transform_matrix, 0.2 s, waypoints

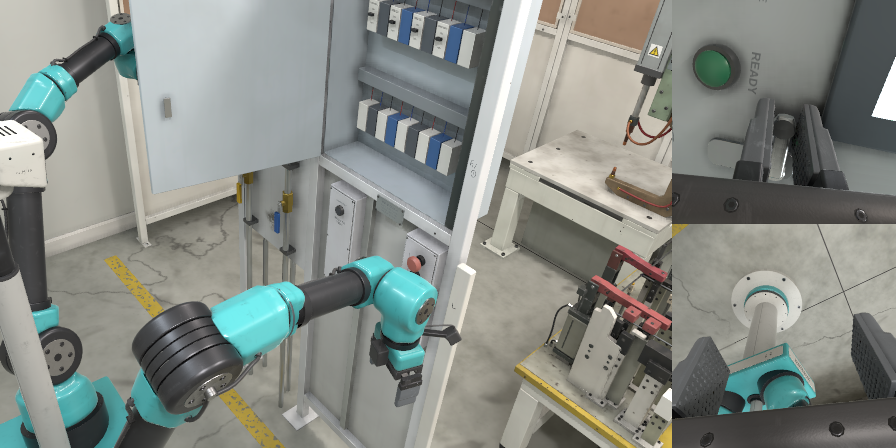R 480 -400 1190, 0 0 -100, -29 -96 0, 94. L 471 383 1467, 15 -98 -15, -2 -15 99, 18. Camera -116 -870 2022, 56 62 -56, 77 -63 7
right matrix: 0.957 -0.292 0.000 0.480 -0.292 -0.957 0.002 -0.400 -0.001 -0.002 -1.000 1.190; gripper: 0.094
left matrix: 0.988 -0.017 0.151 0.471 0.147 -0.152 -0.977 0.383 0.039 0.988 -0.148 1.467; gripper: 0.018

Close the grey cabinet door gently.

left matrix: 0.988 -0.017 0.154 0.471 0.149 -0.159 -0.976 0.385 0.041 0.987 -0.155 1.467; gripper: 0.000
